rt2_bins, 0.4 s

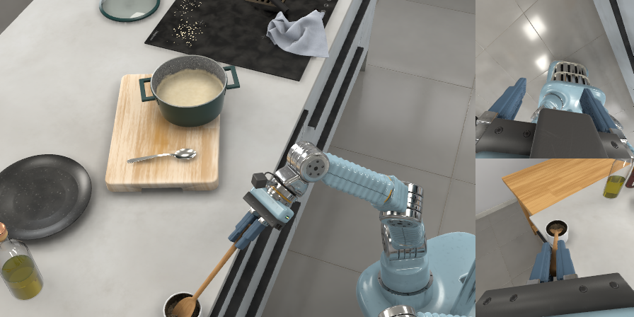R 591 -142 1103, 82 21 -53, 28 -96 5, 12. L 424 203 961, 0 0 -100, 0 -100 0, 94. Camera 878 579 2284, -24 -60 -76, -92 40 -2

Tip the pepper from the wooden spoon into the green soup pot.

0 110 124 115 136 95 129 254 128 128 128 128 128 128 0
